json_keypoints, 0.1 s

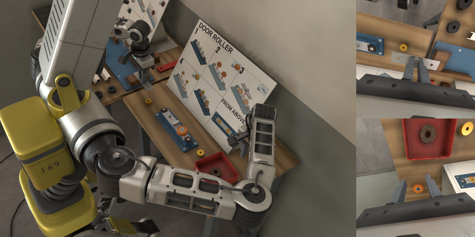R 473 -255 72, -1 1 -100, -3 100 1, 47. L 372 244 97, 0 0 -100, 4 100 0, 11. Base. Camera -83 -646 970, 38 55 -74, 83 -56 1
{"right": {"points": [473.7, -255.5, 191.8, 473.7, -288.2, 71.6, 471.7, -221.6, 72.0]}, "left": {"points": [371.9, 244.2, 217.4, 372.4, 259.9, 97.4, 371.3, 228.9, 97.4]}, "base": [0.0, 0.0, 0.000]}

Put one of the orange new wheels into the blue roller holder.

{"right": {"points": [494.7, -257.9, 190.9, 494.1, -290.8, 70.8, 494.5, -224.2, 70.9]}, "left": {"points": [371.8, 244.3, 217.6, 372.1, 254.4, 97.6, 371.4, 234.4, 97.6]}}
